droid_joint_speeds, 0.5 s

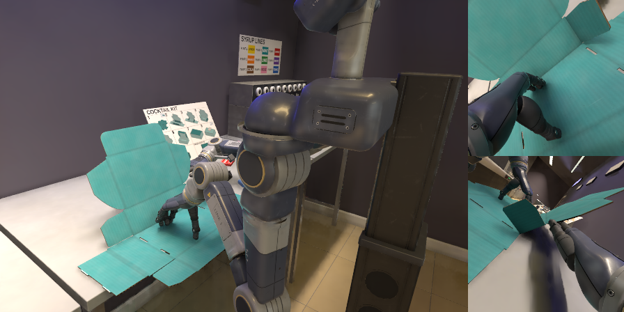R joints 24 57 -43 34 104 -92 -97, 572 -111 897, -3 54 -84, -5 84 54, 27, tips 48 107 74, 28 143 97, 4 153 102, -17 145 97, -40 122 85. L joints -17 3 -6 125 -12 -90 16, 404 102 896, 3 0 -100, -100 6 -3, 96, tips 13 9 122, 21 -106 124, 7 -103 126, -13 -107 122, -28 -104 102. Torso joints 581. Base. Camera -129 650 1368, 52 -79 -31, -83 -56 4

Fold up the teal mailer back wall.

[0.01, 0.12, 0.04, -0.29, -0.01, -0.14, -0.18, 0.70, 0.016, -0.007, 0.000, -0.002, 0.000, 0.000, 0.000, 0.000, 0.000, 0.000, 0.000, 0.000, 0.000, 0.000, 0.000, 0.00, 0.00, 0.00, -0.01, 0.00, 0.01, 0.00, 0.13, 0.005, 0.001, 0.001, 0.000, 0.000, 0.000, -0.003, -0.005, -0.002, 0.000, 0.000, 0.000, 0.000, 0.000, 0.000, 0.000, 0.000, 0.000, 0.000]
